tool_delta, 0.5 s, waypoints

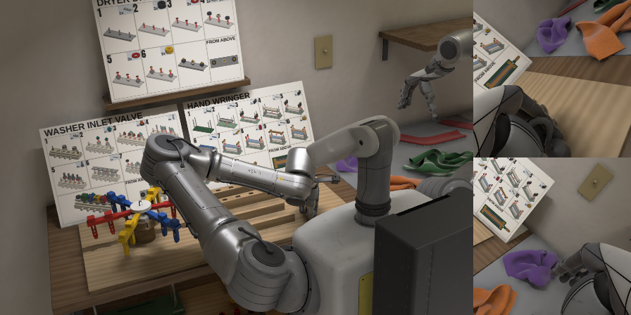R 485 576 1475, 0 100 0, -46 0 89, 104, tips 9 -10 133, 25 112 135, 7 113 135, -11 113 131. L 150 796 1304, 0 100 0, -17 0 -99, 22, tips 15 -31 134, 26 -69 136, 7 -69 135, -11 -63 131. Base. Camera 826, -3 42 91, 100 8 0

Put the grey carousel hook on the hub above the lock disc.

R500500500t500500500 L456513449501500470485t502477492i497517494m500506498r500500500 B500500500
